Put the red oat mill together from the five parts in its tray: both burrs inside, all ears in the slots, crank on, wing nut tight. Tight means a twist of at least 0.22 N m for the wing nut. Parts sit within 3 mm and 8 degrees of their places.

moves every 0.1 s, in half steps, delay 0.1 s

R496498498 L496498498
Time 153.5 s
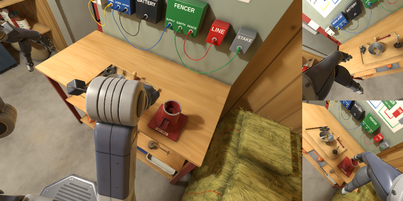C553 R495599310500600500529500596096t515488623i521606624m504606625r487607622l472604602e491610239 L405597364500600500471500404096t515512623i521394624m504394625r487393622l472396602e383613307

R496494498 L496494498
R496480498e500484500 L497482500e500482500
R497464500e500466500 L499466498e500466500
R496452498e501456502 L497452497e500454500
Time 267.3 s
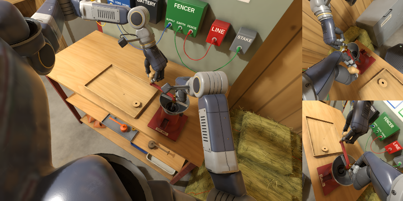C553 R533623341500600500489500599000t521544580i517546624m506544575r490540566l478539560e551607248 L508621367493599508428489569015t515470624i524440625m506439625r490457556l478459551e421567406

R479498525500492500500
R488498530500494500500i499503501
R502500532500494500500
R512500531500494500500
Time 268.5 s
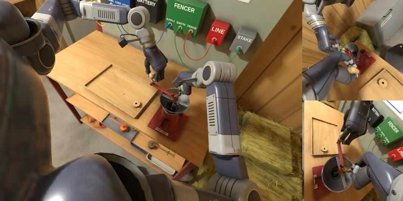C553 R539623348500600500475500597000t521544580i517550625m506544575r490540566l478539560e553604253 L508621367493599508428489569015t515470624i524440625m506439625r490457556l478459551e421567406

R485500469500494500500
R473502473500494500500i499500500
R465502482500494500500
R462500492500492500500
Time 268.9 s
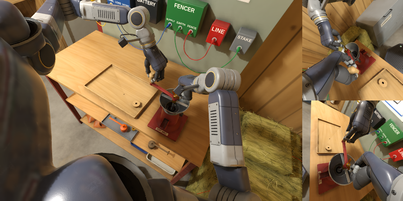C553 R537624342500600500471500596000t521544580i517549625m506544575r490540566l478539560e552606248 L508621367492599508428489569015t515470624i524440625m506439624r490457556l478459551e421567406

R465500505500492500500i500501500
R470500517500494500500 Lt502480493i498510496m500507497
R477498526500494500500i499501500
R487498531500494500500i499503501
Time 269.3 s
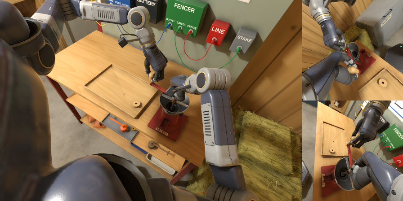C553 R531624343500600500466500594000t521544580i517547624m506544575r490540566l478539560e551606251 L507621367492599508428489569015t515470624i524441625m506439624r490457556l478459551e421567406

R499498531500494500500
R511500530500494500500i499504501
R522500524500494500500i499505502
R530500515502494499500
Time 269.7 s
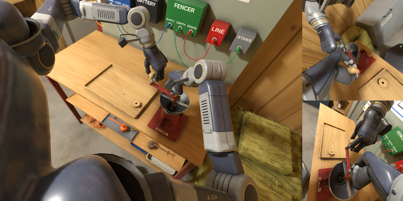C553 R530624350500600499461500592000t521544580i518546624m506544575r490540566l478539560e552604257 L508621367493599508428489569015t515470624i524440625m506439624r490457556l478459551e421567406

R535498502502494499500e507488499
R535498492i499504501
R531498481500496500500
R523498471500494500500
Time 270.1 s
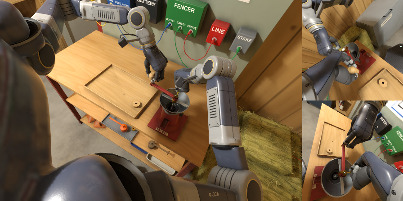C553 R536624352500600500458500591000t521544580i517549625m506544575r490540566l478539560e553602258 L508621367493599508428489569015t515470624i524440625m506438625r490457556l478459551e421567406

R510498464500492500500
R499500460500494500500
R486500463500494500500
R476498470500494500500
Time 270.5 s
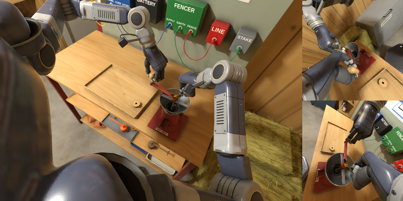C553 R540624347500600500454500589000t521544580i517550625m506544575r490540566l478539560e553603253 L508621367493599508428489569015t515470624i524440625m506438625r490457556l478459551e421567406

R469498481500494500500
R466500489500494500500i500501500
R466500502498494501500e502496509
R466500515498492501500
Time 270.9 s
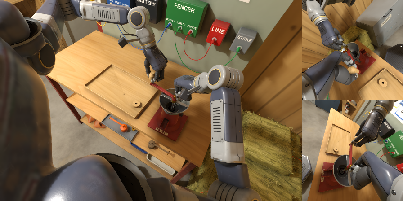C553 R534624341501600500450500586000t521544580i517548624m506544575r490540566l478539560e552605251 L508621367493599508428489569015t515470624i524440625m506438624r490457556l478459551e421567406

R475500523500494500500
R485500530502494499500i499504501
R498500532500494500500
R508500532501494502500
